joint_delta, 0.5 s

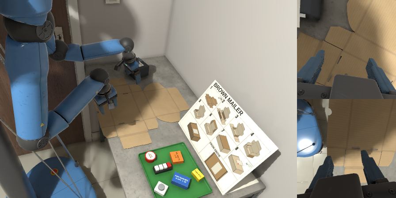R joints -19 -19 126 3 -91 -71, 356 -115 935, 24 14 -96, 97 -1 24, 60. L joints -21 24 74 -5 -84 19, 604 33 922, 24 0 -97, -3 -100 -1, 90. Torso joints 787. Base. Camera -47 -830 1726, 50 55 -66, 79 -61 9

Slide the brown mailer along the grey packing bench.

R506503496503499494500 L499506487499504501500 B454578366
